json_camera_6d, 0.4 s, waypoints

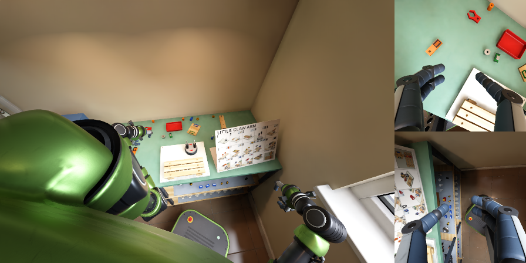R 386 301 618, 13 41 90, 21 88 -43, 41, tips 0 -30 145, 12 28 147, -12 29 147. L -330 47 807, -13 33 94, 83 -48 28, 57, tips 0 38 146, 12 -36 146, -12 -37 146. Base. Camera 1655, 0 -61 -79
{"right": {"position": [0.386, 0.301, 0.618], "rotation": [0.969, -0.244, -0.031, 0.207, 0.877, -0.434], "gripper": 0.041, "thumb": [0.000, -0.030, 0.145], "index": [0.012, 0.028, 0.147], "middle": [-0.012, 0.029, 0.147]}, "left": {"position": [-0.330, 0.047, 0.807], "rotation": [-0.538, -0.816, 0.212, 0.833, -0.475, 0.284], "gripper": 0.057, "thumb": [0.000, 0.038, 0.146], "index": [0.012, -0.036, 0.146], "middle": [-0.012, -0.037, 0.146]}, "base": [0.000, 0.000, 0.000]}

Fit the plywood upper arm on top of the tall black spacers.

{"right": {"position": [0.388, 0.301, 0.620], "rotation": [0.970, -0.243, -0.029, 0.207, 0.877, -0.434], "gripper": 0.042, "thumb": [0.000, -0.029, 0.145], "index": [0.012, 0.029, 0.147], "middle": [-0.012, 0.029, 0.147]}, "left": {"position": [-0.328, 0.046, 0.808], "rotation": [-0.537, -0.816, 0.212, 0.833, -0.474, 0.286], "gripper": 0.058, "thumb": [0.000, 0.038, 0.146], "index": [0.012, -0.037, 0.146], "middle": [-0.012, -0.037, 0.146]}, "base": [0.015, -0.012, -0.195]}
